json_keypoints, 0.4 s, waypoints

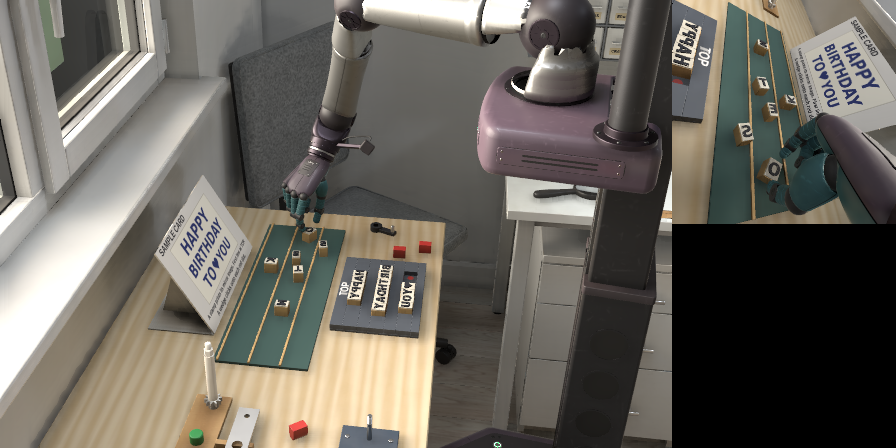R 523 -154 43, 0 0 -100, 38 93 0, 18, tips 15 24 124, 15 70 125, 7 43 74, -10 40 66, -21 39 59. Base. Camera 11 1352 986, 25 -82 -51, -96 -29 0
{"arm": {"points": [522.8, -154.1, 163.0, 515.7, -171.0, 42.9, 529.9, -136.2, 43.1], "thumb": [15.0, 24.1, 124.1], "index": [15.2, 70.2, 125.5], "middle": [6.6, 43.3, 73.7], "ring": [-9.8, 40.2, 65.7], "little": [-21.1, 39.1, 59.2]}, "base": [0.0, 0.0, 0.000]}

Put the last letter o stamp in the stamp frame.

{"arm": {"points": [524.1, -152.2, 146.5, 517.0, -169.0, 26.4, 531.2, -134.3, 26.5], "thumb": [15.1, 23.9, 124.1], "index": [15.1, 70.0, 125.5], "middle": [6.5, 43.5, 73.1], "ring": [-9.9, 40.1, 65.6], "little": [-21.6, 39.2, 58.9]}, "base": [-0.1, 0.2, 0.000]}
